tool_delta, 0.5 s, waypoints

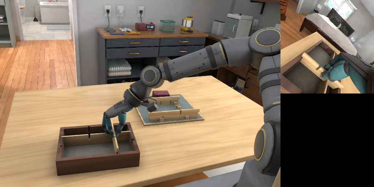R -57 437 607, -4 100 -8, -98 -6 -16, 0, tips 13 31 105, 17 44 106, 4 45 105. Base. Camera 503, 3 43 90, 100 -6 0

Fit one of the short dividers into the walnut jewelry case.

R500503504500500500499t504515495i499487495m500497499
